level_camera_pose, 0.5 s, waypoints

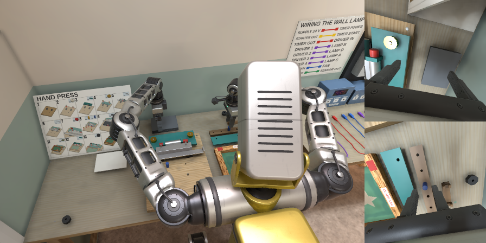R 215 745 784, 0 100 0, -17 0 99, 34. L -134 722 782, 0 100 0, -16 0 99, 110. Base. Camera 814, -2 68 73, 100 3 0
R554686446500600500483500599034 L467681446500600500484500599110 B500500500

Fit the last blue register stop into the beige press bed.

R554695446 L467681446501600500483500599110
